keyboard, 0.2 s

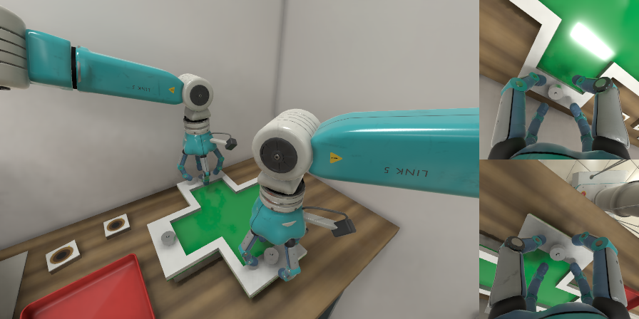R 57 320 212, -1 100 0, -93 0 -37, 56, tips 0 -35 123, 34 0 123, 0 34 123, -34 0 123. L -100 313 439, 0 100 0, 38 0 -92, 56, tips 0 35 123, 34 0 123, 0 -34 123, -34 0 123. Base. Head 22 31. Camera 395, 0 52 85, 100 0 0

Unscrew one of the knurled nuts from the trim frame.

R> d1 f4 L> d1 f4 s1
